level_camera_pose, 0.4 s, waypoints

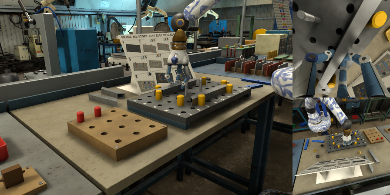R 128 240 951, -2 100 -3, -67 0 74, 15, tips 0 -26 147, 8 8 142, -3 8 144. Base. Camera 298, -1 29 96, 100 2 0
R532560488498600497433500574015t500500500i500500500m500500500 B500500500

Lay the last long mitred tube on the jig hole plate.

R531560488498600497433500574000t500525488i484488488m517479482
